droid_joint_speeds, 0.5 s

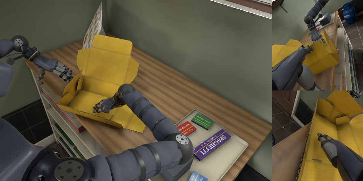R joints 74 38 -83 101 87 -59 -19, 499 -63 880, -1 -9 -100, 20 98 -9, 30, tips 56 104 74, 27 144 97, 4 154 102, -18 144 98, -40 123 85. L joints 86 70 -81 104 124 -62 -51, 480 233 1001, 4 -15 -99, -20 97 -16, 96, tips 16 37 106, 22 -130 107, 4 -130 108, -12 -131 104, -31 -125 83. Torso joints 657. Base. Camera -72 -450 1653, 69 31 -66, 44 -90 3

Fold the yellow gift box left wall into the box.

[0.01, 0.00, 0.00, 0.00, 0.00, -0.01, 0.00, 0.85, 0.000, 0.000, 0.000, 0.000, 0.000, 0.000, 0.000, 0.000, 0.000, 0.000, 0.000, 0.000, 0.000, 0.000, 0.000, 0.08, -0.14, -0.12, 0.02, -0.08, 0.07, 0.12, 0.00, 0.000, 0.000, 0.000, -0.002, 0.001, 0.000, 0.000, 0.000, 0.000, 0.000, 0.000, 0.000, 0.000, 0.000, 0.000, -0.004, 0.000, 0.000, 0.000]
